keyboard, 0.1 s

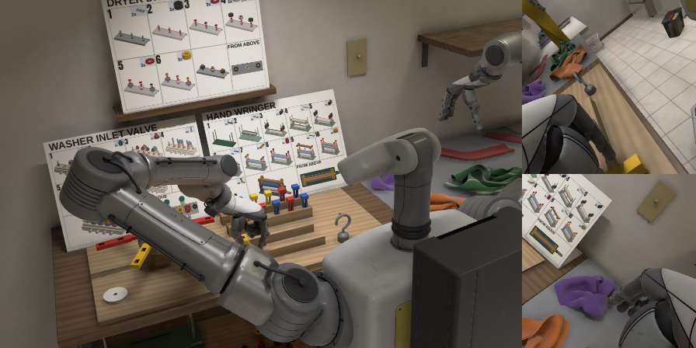R 486 576 1475, 0 100 0, -46 0 89, 104, tips 9 -10 133, 25 112 135, 7 113 135, -11 113 131. L -79 761 1217, 0 100 0, -95 0 -32, 9, tips 16 -33 134, 17 -69 136, 6 -46 80, -11 -44 71. Base. Camera 826, -3 42 91, 100 8 0

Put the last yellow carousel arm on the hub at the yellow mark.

L> f4 s1
